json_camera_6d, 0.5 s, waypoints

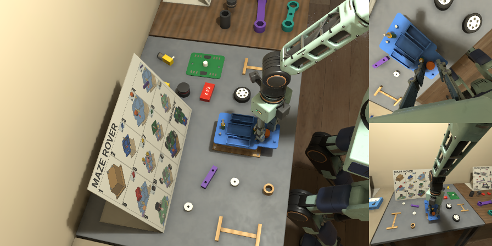R 240 21 1200, 8 52 85, 73 -61 30, 37. Base. Camera 1140, -8 -52 -85
{"arm": {"position": [0.240, 0.021, 1.200], "rotation": [-0.680, -0.593, 0.431, 0.728, -0.615, 0.304], "gripper": 0.037}, "base": [0.000, 0.000, 0.000]}

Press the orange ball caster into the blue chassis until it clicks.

{"arm": {"position": [0.240, 0.014, 1.183], "rotation": [-0.680, -0.594, 0.429, 0.728, -0.614, 0.304], "gripper": 0.040}, "base": [0.000, 0.000, 0.000]}
